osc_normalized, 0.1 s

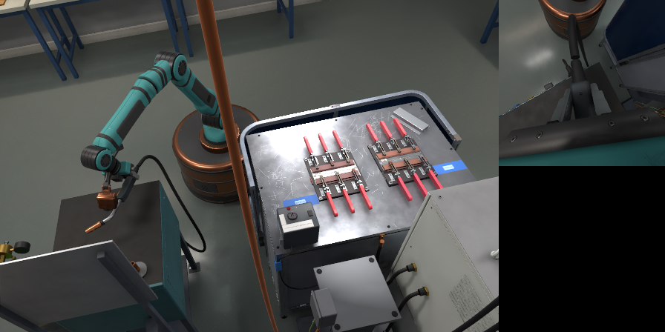R 558 -535 154, -18 33 -93, 53 83 19, 33. Base. Camera 1668 -415 1340, -60 22 -77, 44 89 -9

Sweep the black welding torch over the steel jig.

[-0.007, -0.025, 0.014, -0.011, 0.004, 0.115, 1.00, 0.000, 0.000, 0.000]
